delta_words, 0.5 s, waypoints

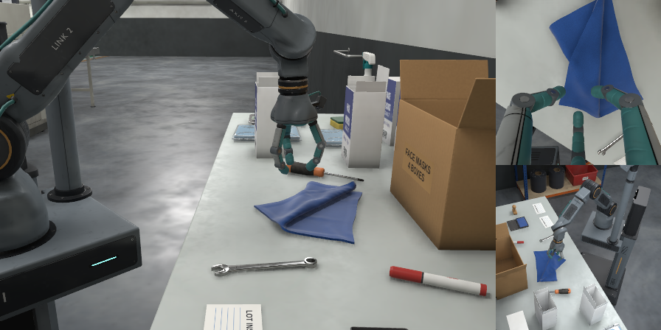R 100 281 897, 6 100 2, 25 0 -97, 46, tips 0 -31 147, 27 15 147, -27 15 147. Camera 380, 0 30 95, 100 0 0

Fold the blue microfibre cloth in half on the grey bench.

R left 68 down 4 near 43 tipnear 1 cw 13 tipleft 3 open 1t500500500i500501500m500500500
